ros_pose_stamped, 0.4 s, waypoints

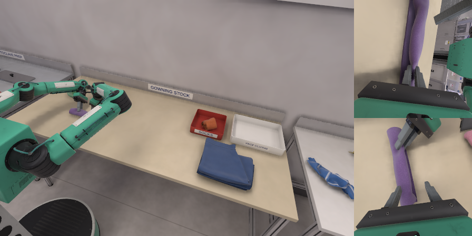R 663 -40 74, 5 36 -93, 100 -4 4, 64. L 649 101 32, -76 -33 -57, -61 3 80, 9. Base. Camera -236 -860 901, 76 18 -62, 29 -96 7
right_pose: {position: {x: 0.6633, y: -0.0399, z: 0.0741}, orientation: {x: -0.705, y: -0.685, z: -0.144, w: 0.114}}
right_gripper: {position: 0.0642}
left_pose: {position: {x: 0.6491, y: 0.1010, z: 0.0320}, orientation: {x: 0.669, y: -0.579, z: -0.200, w: 0.421}}
left_gripper: {position: 0.0092}
base: {forward: 0.0000, left: 0.0000, turn_left: 0.000}

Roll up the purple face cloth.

right_pose: {position: {x: 0.6294, y: -0.0388, z: 0.0701}, orientation: {x: -0.697, y: -0.690, z: -0.174, w: 0.086}}
left_pose: {position: {x: 0.6484, y: 0.1007, z: 0.0325}, orientation: {x: 0.669, y: -0.578, z: -0.201, w: 0.422}}
left_gripper: {position: 0.0075}
base: {forward: 0.0000, left: 0.0001, turn_left: 0.000}
